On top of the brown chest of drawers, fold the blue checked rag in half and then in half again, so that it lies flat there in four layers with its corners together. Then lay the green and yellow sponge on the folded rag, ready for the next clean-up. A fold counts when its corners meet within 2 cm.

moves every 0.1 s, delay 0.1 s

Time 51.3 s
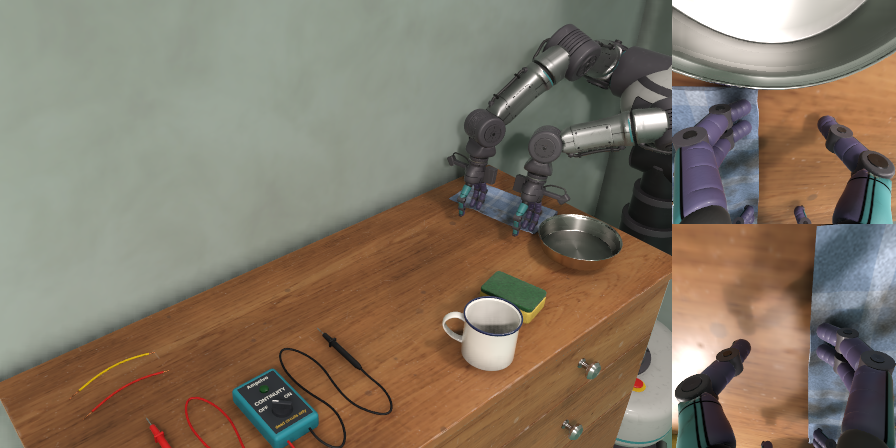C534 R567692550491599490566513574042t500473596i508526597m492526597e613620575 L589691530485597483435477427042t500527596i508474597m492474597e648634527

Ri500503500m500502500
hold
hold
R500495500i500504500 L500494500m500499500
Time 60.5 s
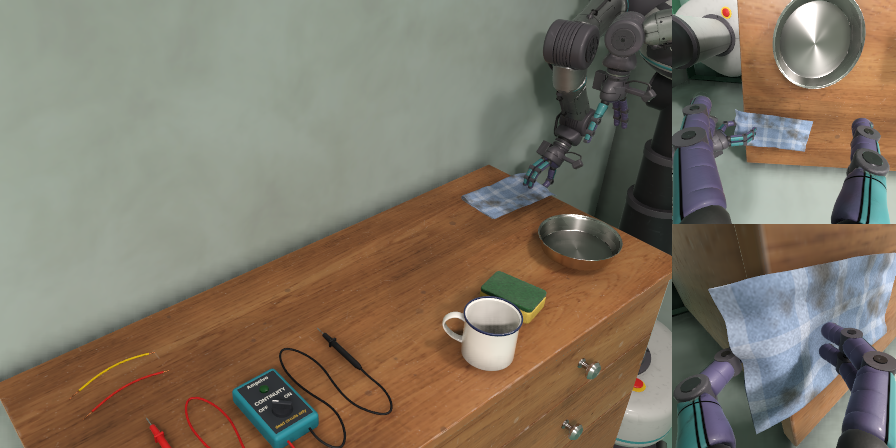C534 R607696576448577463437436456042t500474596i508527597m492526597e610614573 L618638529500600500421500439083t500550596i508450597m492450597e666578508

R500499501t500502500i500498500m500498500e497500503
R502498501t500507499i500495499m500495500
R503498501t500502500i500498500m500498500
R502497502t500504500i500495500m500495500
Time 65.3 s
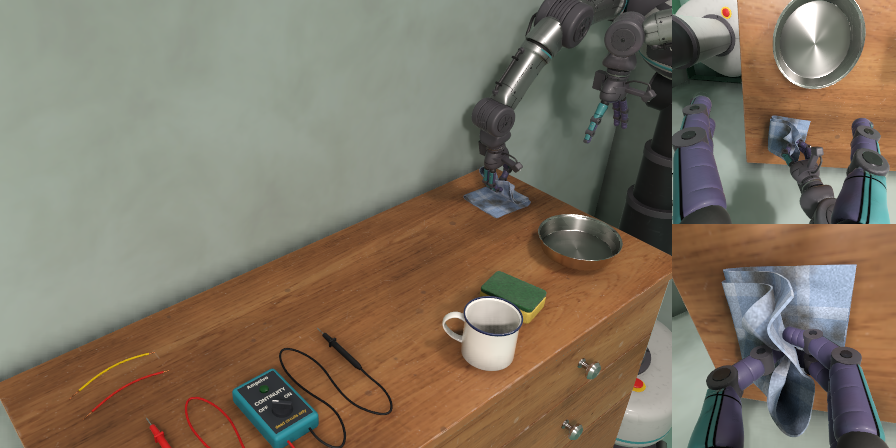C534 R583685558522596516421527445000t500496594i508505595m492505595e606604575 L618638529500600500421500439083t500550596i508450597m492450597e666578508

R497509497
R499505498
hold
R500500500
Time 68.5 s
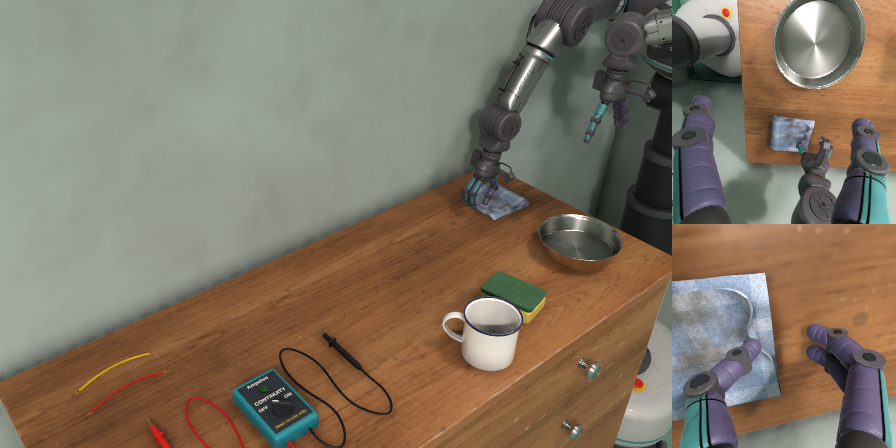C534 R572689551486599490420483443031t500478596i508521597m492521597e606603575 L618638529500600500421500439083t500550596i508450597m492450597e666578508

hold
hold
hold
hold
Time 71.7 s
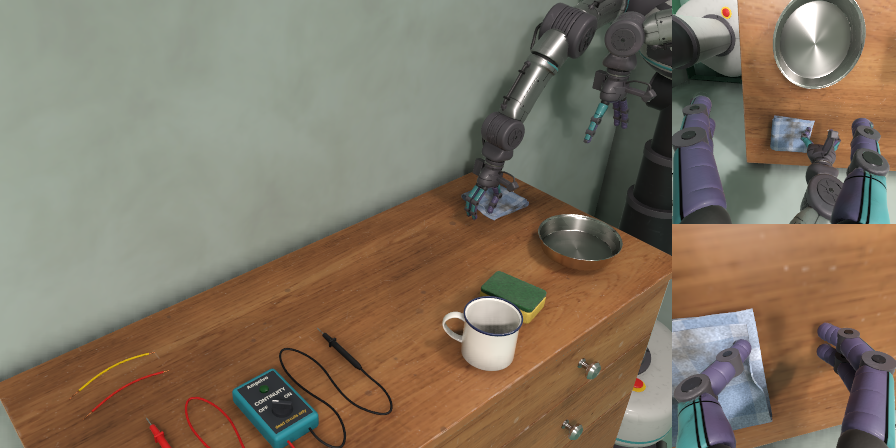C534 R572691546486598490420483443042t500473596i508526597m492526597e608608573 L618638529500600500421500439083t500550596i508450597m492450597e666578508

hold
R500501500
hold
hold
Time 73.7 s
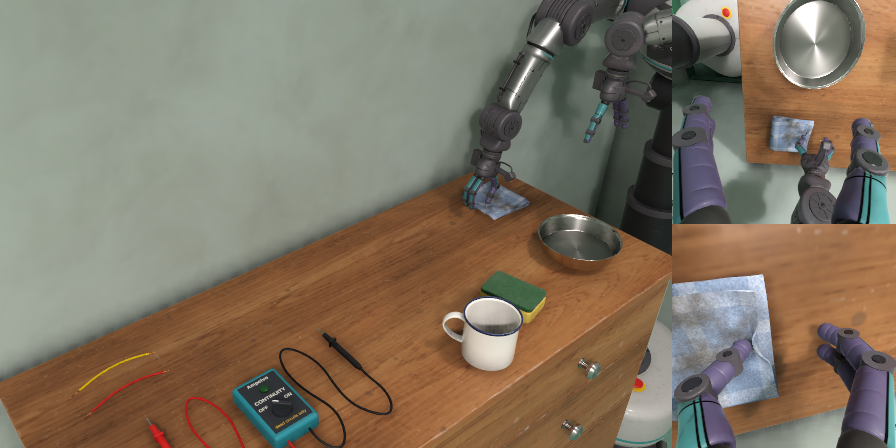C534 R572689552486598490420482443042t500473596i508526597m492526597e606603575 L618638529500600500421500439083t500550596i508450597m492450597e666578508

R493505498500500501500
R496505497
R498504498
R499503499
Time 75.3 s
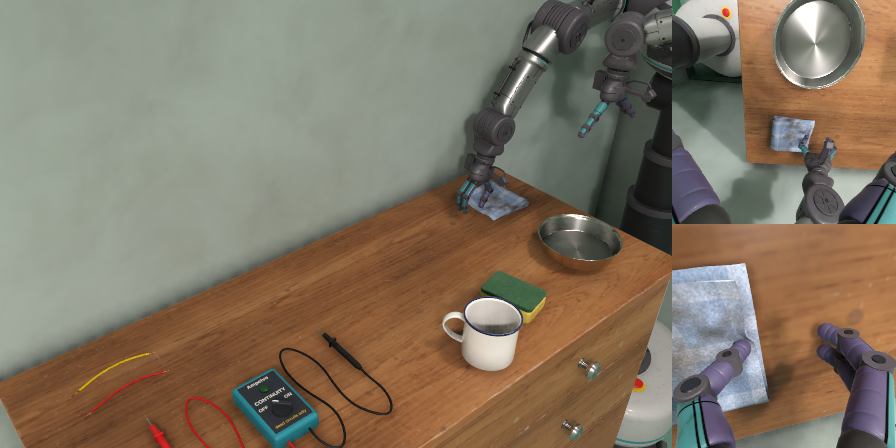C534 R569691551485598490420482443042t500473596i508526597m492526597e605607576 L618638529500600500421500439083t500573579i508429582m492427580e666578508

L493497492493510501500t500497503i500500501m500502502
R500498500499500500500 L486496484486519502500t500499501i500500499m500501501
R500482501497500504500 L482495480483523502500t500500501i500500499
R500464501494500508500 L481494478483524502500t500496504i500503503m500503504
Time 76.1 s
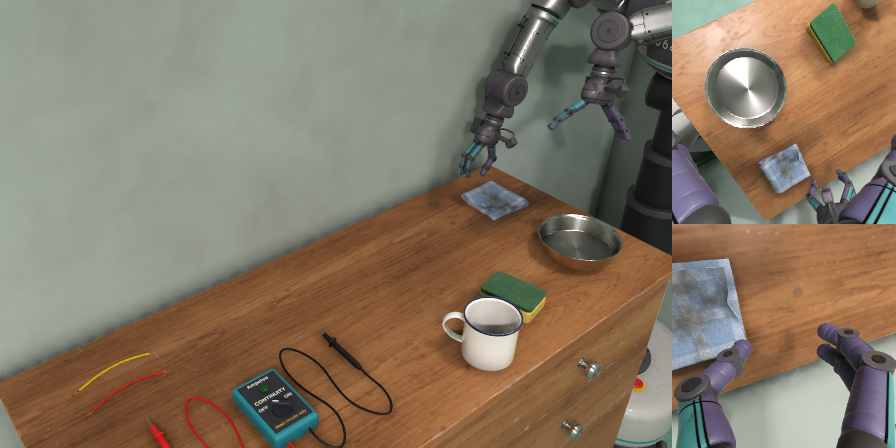C534 R567665550470593477425462445042t500473596i508526597m492526597e608582580 L603634512482591462402480499083t500569583i508433585m492432585e662579513

R491442496493500509500 L479496474483524502500i500499499m500500499
R490442496493500509500 L479496474483524502500m500501501
R489443495493499509500 L478497473483524503500t500499501i500500501
R489443495493499509500 L478498474483524503500t500500499i500499499
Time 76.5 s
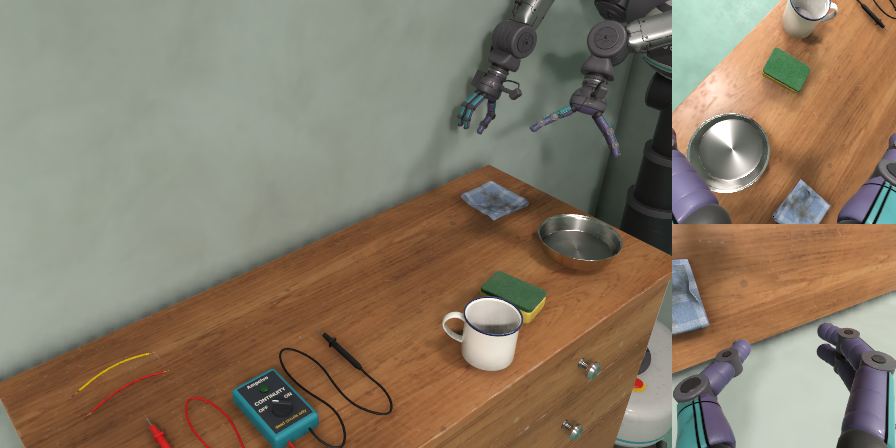C534 R563642549459586469431448449042t500473596i508526597m492526597e613569585 L594632501465580451408481534083t500568583i508433585m492432584e661580513

R489443495493499510500 L478499474483523503500t500500499
R488443495493499510500 L479499473483522502500t500500499
R488443495494499508500 L481499476485519502500
R489445496495500507500 L483499480489515502500
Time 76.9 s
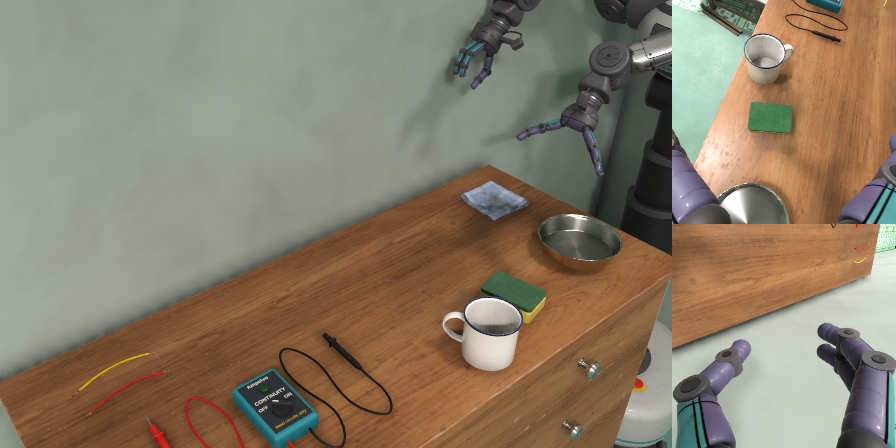C534 R558617546448575459440434454042t500473596i508526597m492526597e619560591 L584632490445565448426491567083t500568583i508433585m492432585e660585511

R491456497496500504500 L486499484494509501500
R494470497 L490499487497504501500m500500499
R496484499 L494500493
L499500498500500500500m500500499
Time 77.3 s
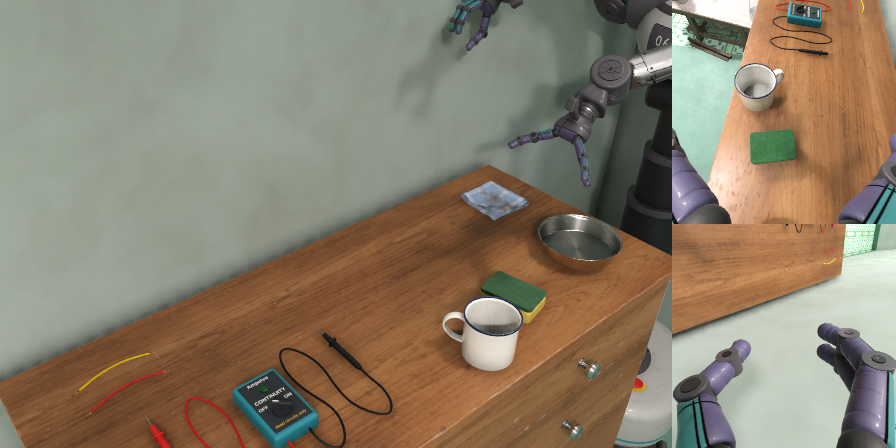C534 R554600545445571456444429457042t500473596i508526597m492526597e622556594 L578632483438560449435496576083t500568583i508433586m492432585e658591510

hold
R501500500 Lm500499499
L500500500
R500503500 L500502500
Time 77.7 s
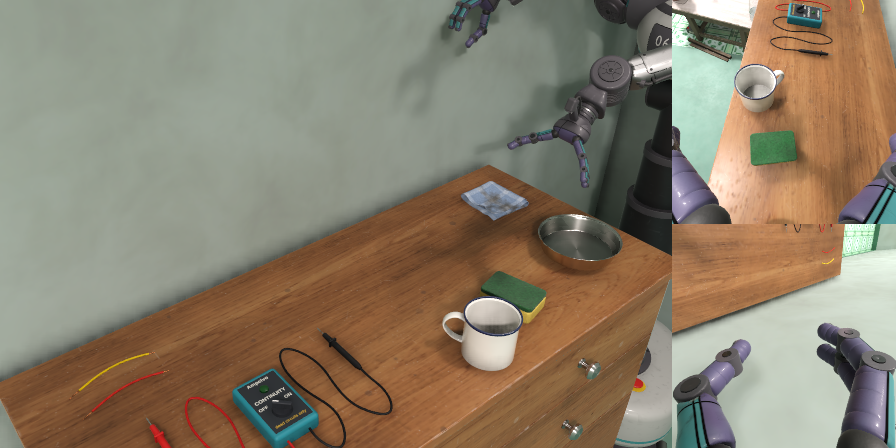C534 R554600545445571456444429457042t500473596i508526597m492526597e622556594 L578632483438560450435496576083t500568583i508433586m492434586e658591510

R500508500e502508498 L500508500e500507501
R501514500e502516498 L500514500e500514501
R501519500e501520499 L500518501e500520500
R500523500e500521500 L500523501e500522500
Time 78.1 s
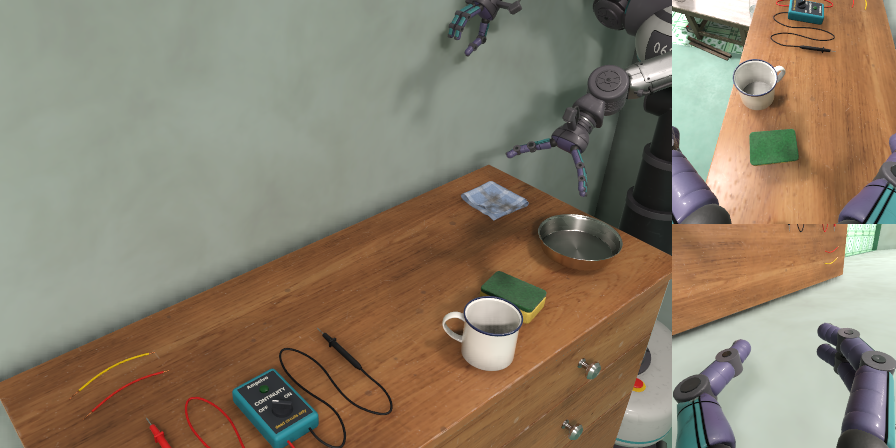C534 R554605545445571456444429457042t500473596i508526597m492526597e623560593 L578636483438560449435496576083t500568583i508433586m492434586e658594511

R500526500e499522500 L500526500e499523500
R500524500e499521500 L500523500e500522500
R500521500e500520500 L501520500e500520500
R501520500e500520500 L501520500e500520500
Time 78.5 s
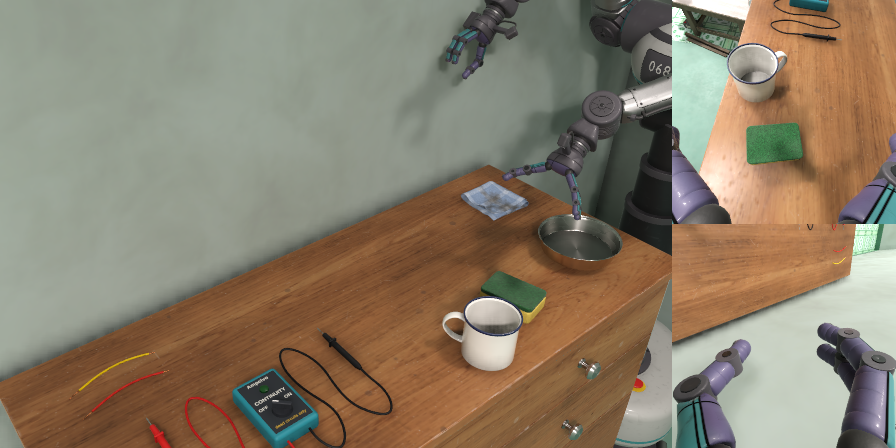C534 R554617545445571456444429457042t500473596i508526597m492526597e622571593 L578648483438560449435496576083t500568583i508433586m492434586e658606511

R501520500e501520500 L500520501e500521500
R500518500e501520500 L500519501e500520500
R500519501e500520500 L500519500e500520500
R500520501e500520500 L500520500e500520500
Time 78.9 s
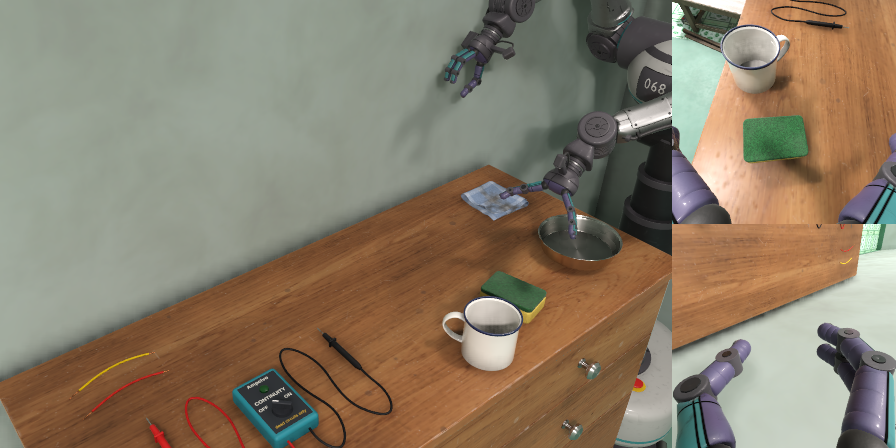C534 R554625545445571456444429457042t500473596i508526597m492526597e622580593 L578657483438560449435496576083t500568583i508433586m492434586e658615511

R500520500e500520500 L500520500e500520500
R500519500e500520500 L500519500e500519500
R500519500e500520500 L500519500e500519500
R501519500e500520500 L501519500e500519500
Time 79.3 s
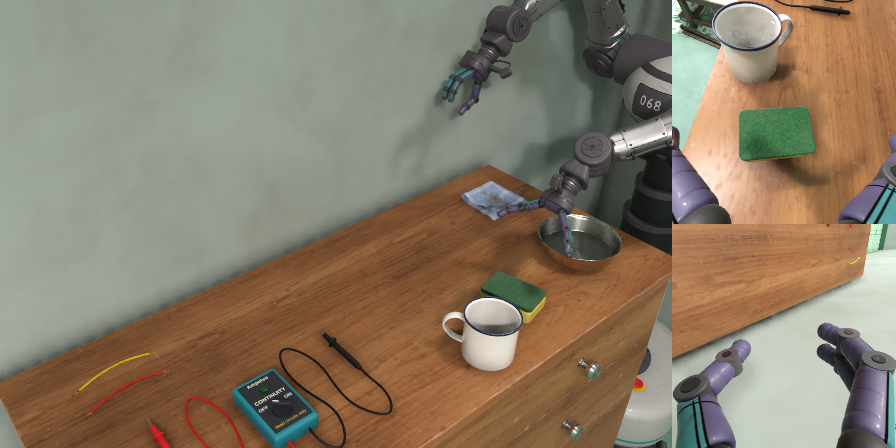C534 R554634545445571456444429457042t500473596i508526597m492526597e622589593 L578666483438560450435496576083t500568583i508433586m492434586e658624511

R501519500e500520501 L501519500e501520500
R500519500e500520500 L500519500e500520500
R500518500e501519500 L500518500e500519500
R500514500e501519500 L500514501e501517500
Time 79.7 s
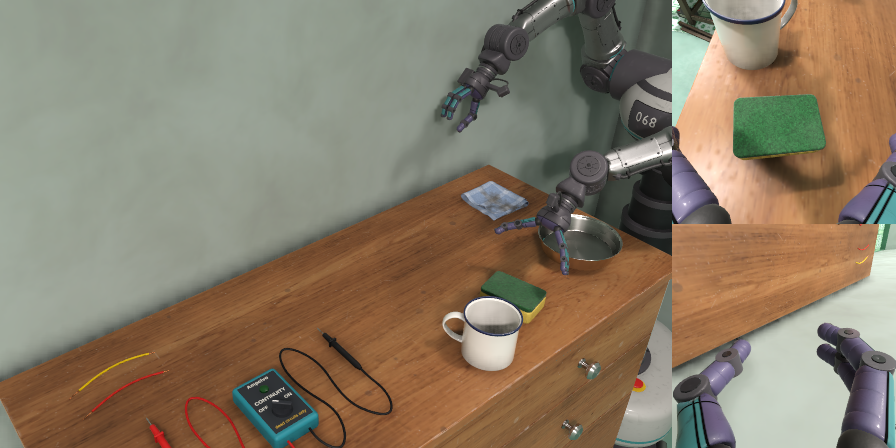C534 R554643545445571456444429457042t500473596i508526597m492526597e622598593 L578674483438560450435496576083t500568583i508433586m492434586e658633511

R500508500e502514501 L500508501e501512500
Re501506501
hold
hold
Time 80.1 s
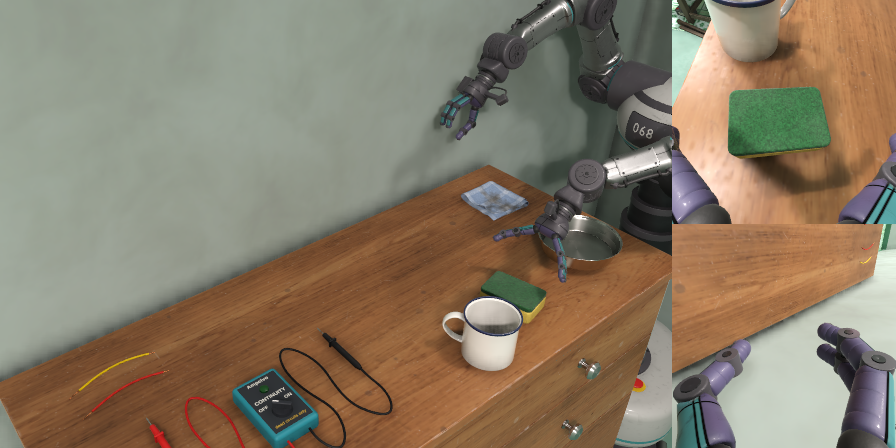C534 R554645545445571456444429457042t500473596i508526597m492526597e623602593 L578676483438560450435496576083t500568583i508433586m492434586e658636511

hold
hold
L498509497t500496504i500503502m500503502
L495518494500499500500t500495505i500502502m500502502
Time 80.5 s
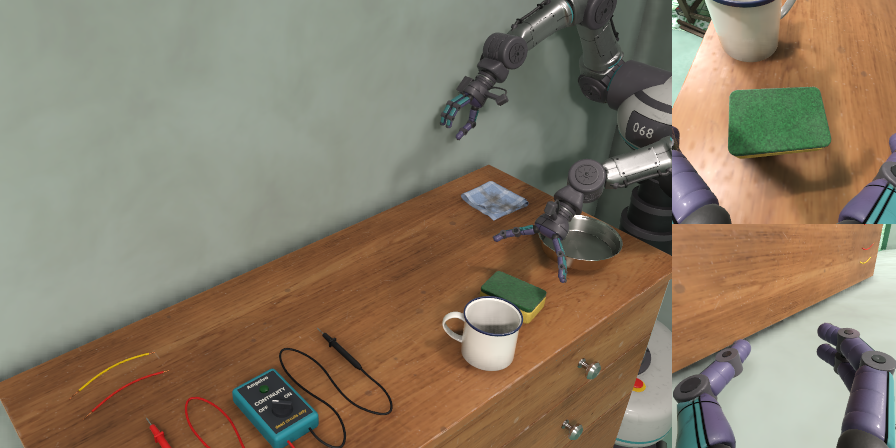C534 R554645545444571456444429457042t500473596i508526597m492526597e623601593 L578677483438560449435496576083t500568583i508434586m492434586e658636511

L493523493t500492507i500504503m500505503
R501500501 L493525493500499500500t500497503m500503502
L495521495500499500500t500499500i500501500m500501500
R500500500 L497515498500499500500t500496503i500504502m500503502
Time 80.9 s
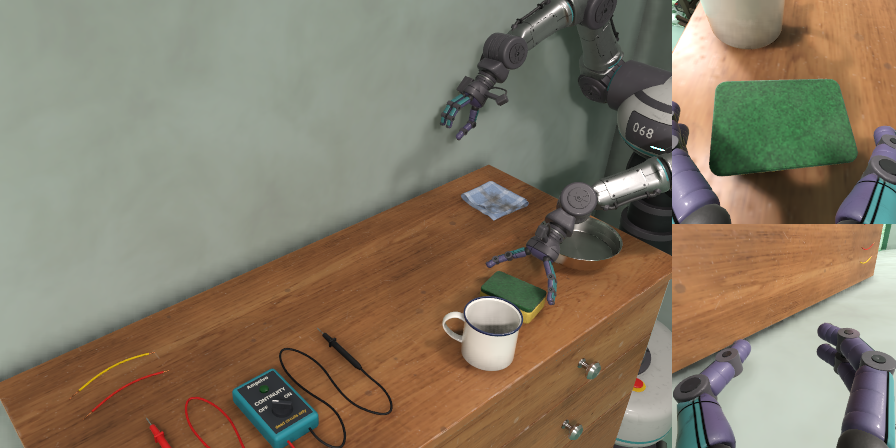C534 R554645545444571456444429457042t500473596i508526597m492526597e623601594 L575688480439560449434496575083t500562589i508437588m492438589e654648514

L499509499t500498501i500501500
L500504500t500497503i500504503m500505504
Lt500498501i500502501m500502501
Lt500494503i500505503m500504502
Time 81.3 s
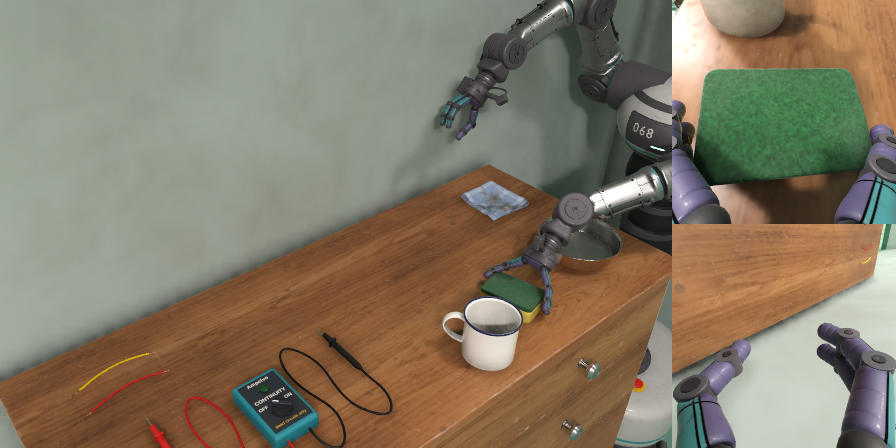C534 R554645545445571456444429457042t500473596i508526597m492526597e623601594 L575690480439560448433496574083t500559591i508440590m492441591e653651515

Lt500497501i500502501m500502501
Lt500495503i500504503m500505503
Lt500493504i500506504m500507505
Lt500490504i500510505m500510505
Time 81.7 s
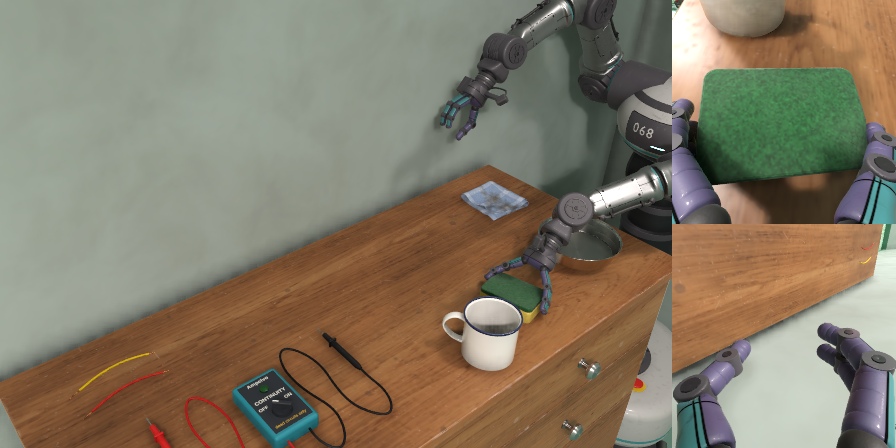C534 R554645545445571456444429457042t500473596i508526597m492526597e623601594 L575690480439560448433496574083t500555592i508443592m492444593e653651515

Lt500490503i500510504m500511503
Lt500492502i500510503m500511502
Li500508501m500507501
Lt500497501i500504501m500503501
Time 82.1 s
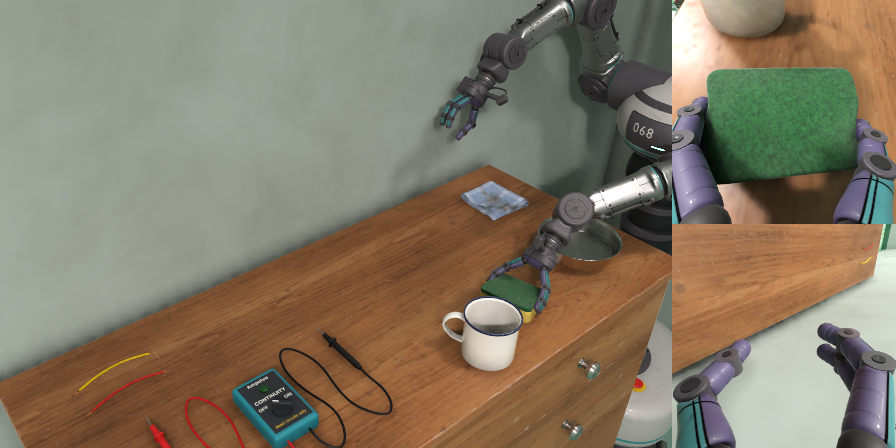C534 R554645545445571456444429457042t500473596i508526597m492526597e623601594 L575690480439560448433496574083t500548595i508454596m492453596e653651515

Lt500500501i500506502m500507502
Lt500492504i500513502m500514502
Lt500489505i500514502m500515502
hold
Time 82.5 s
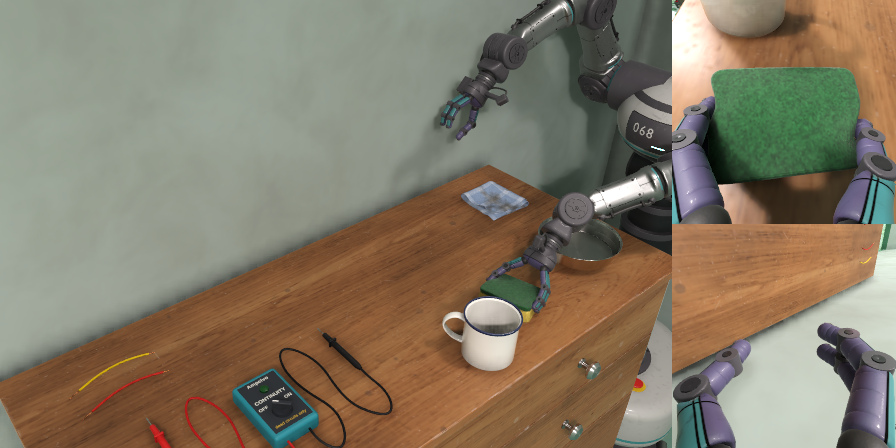C534 R554645545445571456444429457042t500473596i508526597m492526597e623601594 L575690480439560448433496574080t500549596i508458597m492457597e653651515

Lt500490503i500509501m500511501
hold
L500501500t500491502
L500498501i500508501
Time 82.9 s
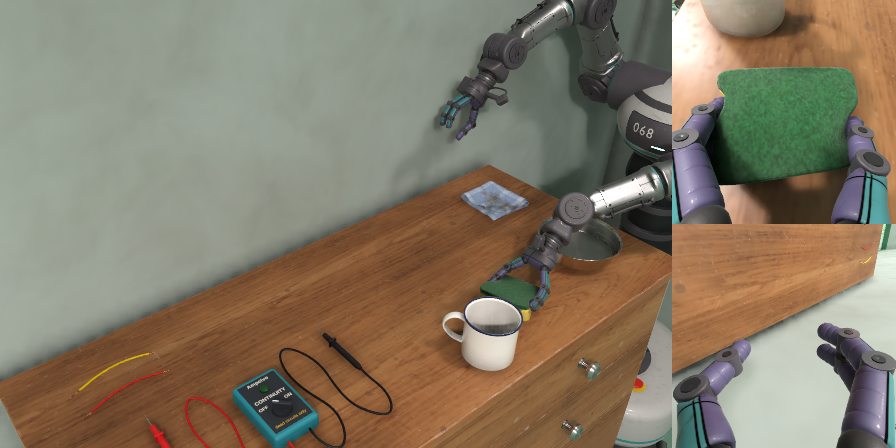C534 R554645545445571456444429457042t500473596i508526597m492526597e623601594 L575690480439560448433496574072t500545598i508462597m492461597e653651515

L500484505500501500500m500509501
L501470511500505500500t500491501i500508500
L502467525500516500500m500509500
L503472538500528500500
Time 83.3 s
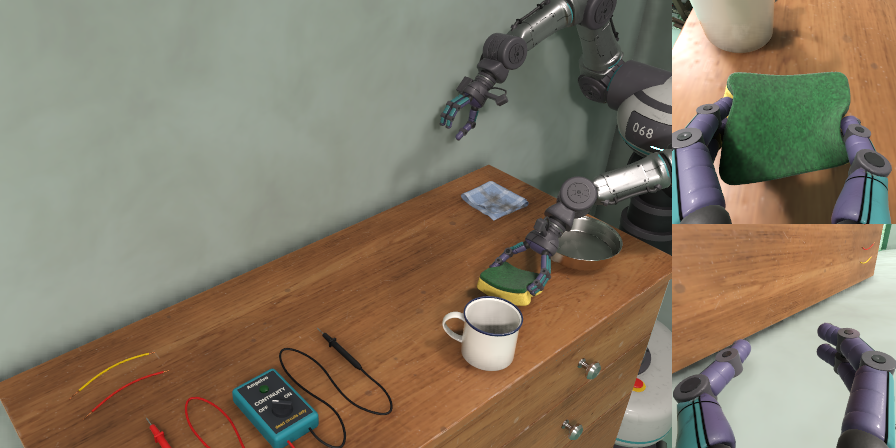C534 R554645545445571456444429457042t500473596i508526597m492526597e623601594 L575682484436560453438496579067t500543598i508465598m492463597e655644513

L504481547500534500500t500495500
L505489551500535500500t500496500m500506500
L504494552500535499500i500503500
L504497552500535499500t500496500m500505500
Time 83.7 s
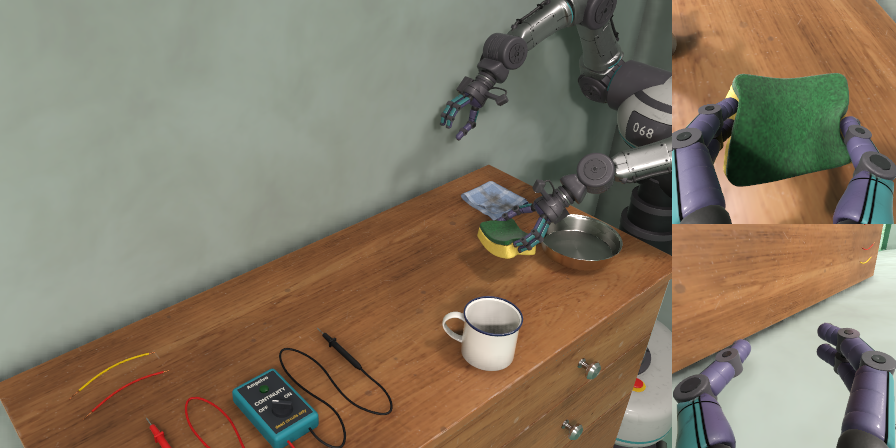C534 R554645545445571456444429457042t500473596i508526597m492526597e623601594 L577674508421561494490497599066t500543597i508467597m492465597e663631506

L503499553500535500500t500497500i500502500
L503500553500535500500
L503501552500535500500m500505500
L503502552500535501500
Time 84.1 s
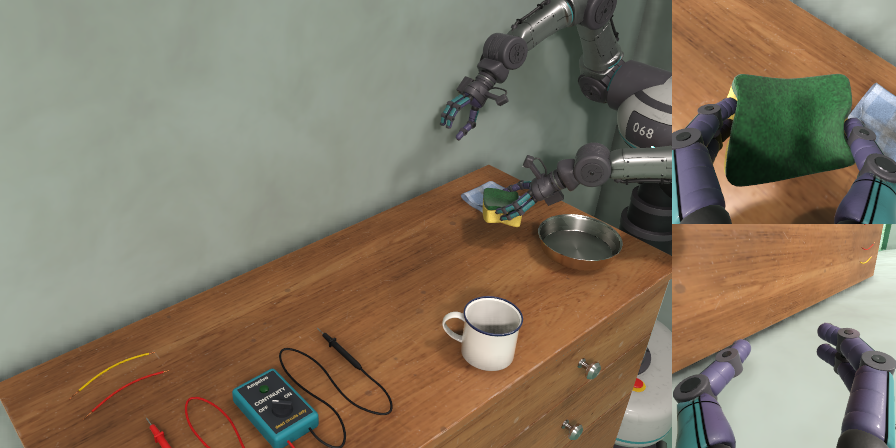C534 R554645545445571456444429457042t500473596i508526597m492526597e623601594 L578674531429561535541496591068t500545596i508467597m492464597e662642503

L503504553500536501500t500496501i500502500
L502507552500535500500m500505500
L502516546500530500500
L502524538500524500500i500502500
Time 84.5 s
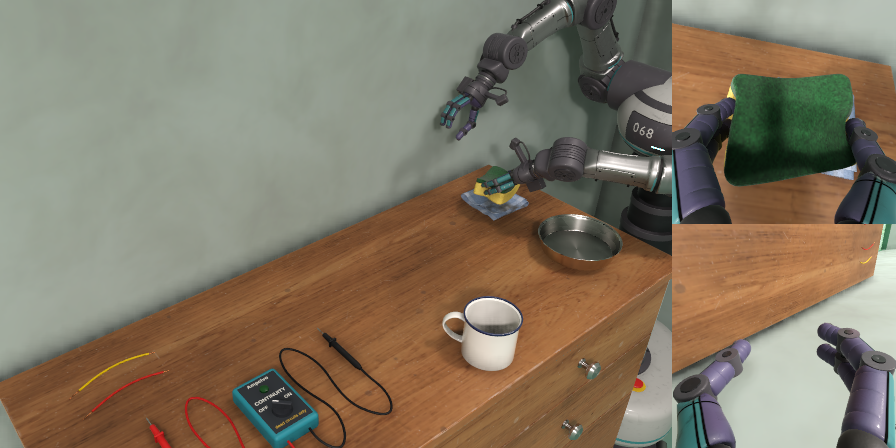C534 R554645545445571456444429457042t500473596i508526597m492526597e623601594 L580678554454560565580496560069t500546595i508466597m492464597e654653514

L501522522500514500500m500505500
L500517507
L500513500
L500510500
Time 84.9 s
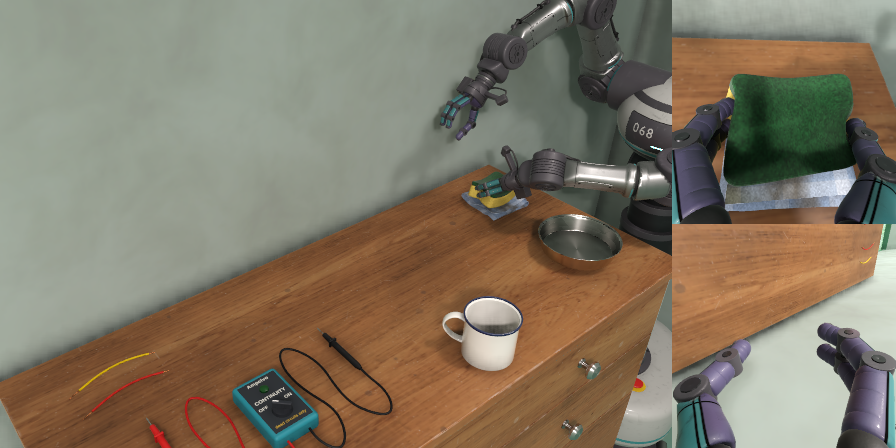C534 R554645545445571456444429457042t500473596i508526597m492526597e623601594 L580686559462560571587496550070t500546595i508466597m492463596e651658520

L500505500
hold
Lt500495501
hold
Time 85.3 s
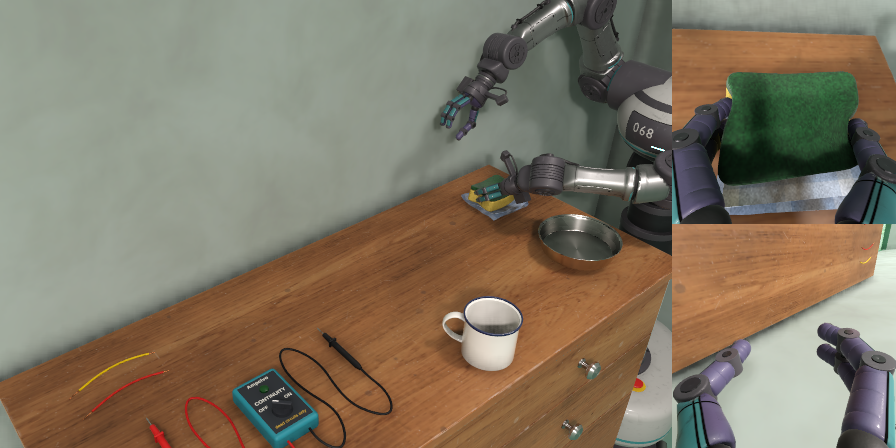C534 R554645545445571456444429457042t500473596i508526597m492526597e623601594 L580688559462560570587496550071t500547595i508465597m492463596e651659520

Li500502500m500505500
Lt500501500i500495499m500497500
Lt500510497i500481496m500483497
Lt500515493i500474492m500476492
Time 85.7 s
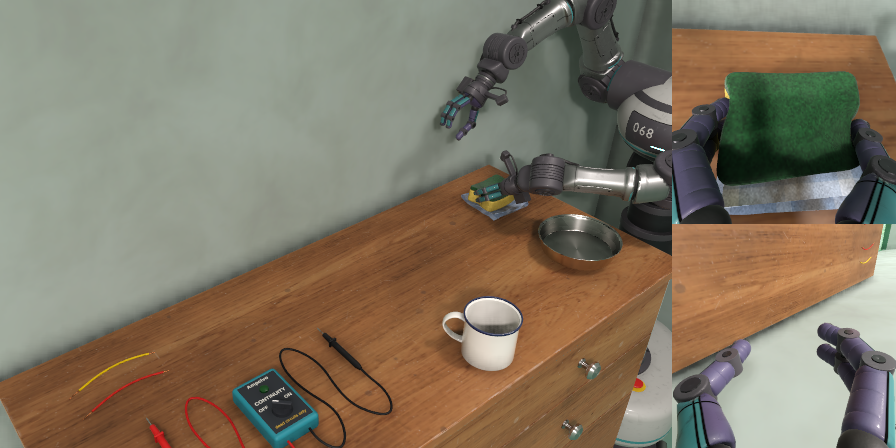C534 R554645545445571456444429457042t500473596i508526597m492526597e623601594 L580688559462560570587496550082t500551594i508458596m492457596e651659520

Lt500514493i500477491m500478491
Lt500510493i500487493m500485491
Lt500504497m500494496
Lt500500499i500499499m500499499
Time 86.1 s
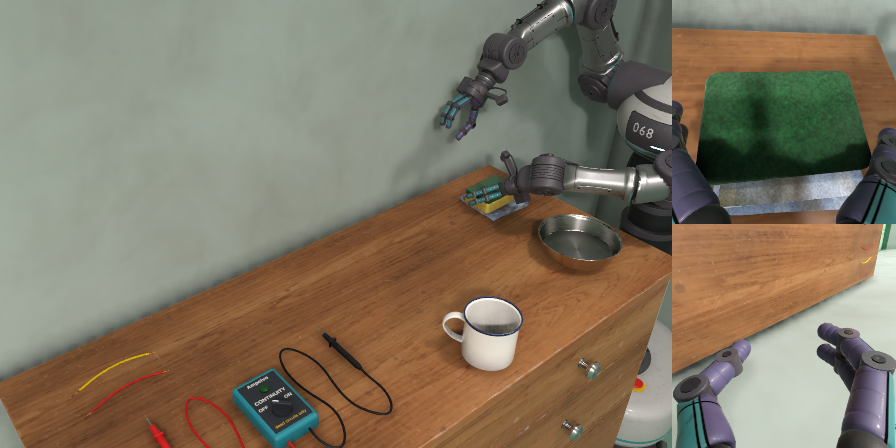C534 R554645545445571456444429457042t500473596i508526597m492526597e623601594 L580688559462560570586496550083t500564587i508437588m492436587e651659520

hold
hold
L501499500
L501494500
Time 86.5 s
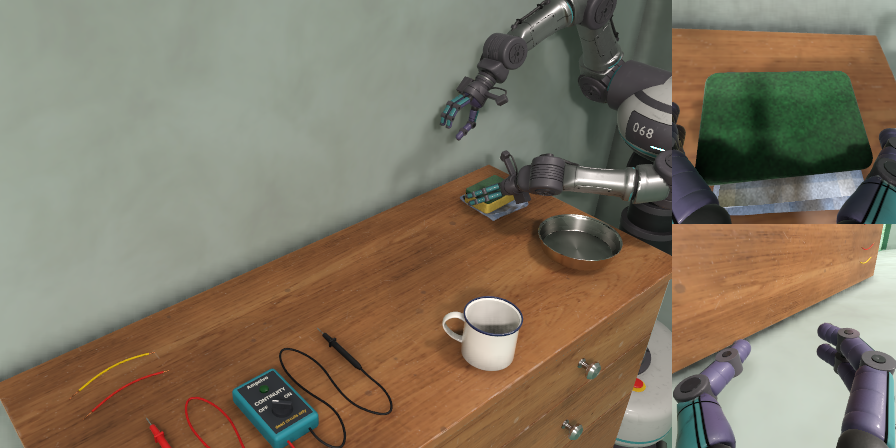C534 R554645545445571456444429457042t500473596i508526597m492526597e623601594 L580688559462560570587496550083t500564587i508437588m492436587e651659520

L501487500
L502476496
L505467490
L511463482
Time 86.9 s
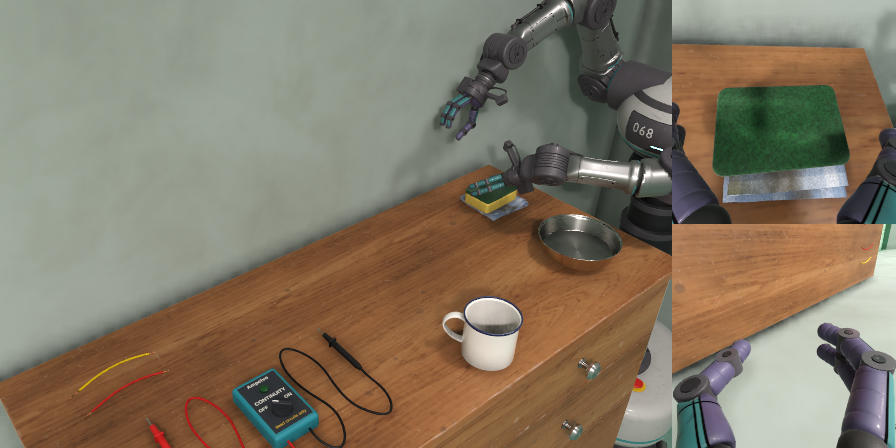C534 R554645545445571456444429457042t500473596i508526597m492526597e623601594 L581678557462560570586496550083t500564587i508437588m492436587e652653517

L515463474
L518468469
L518476469
L511486480
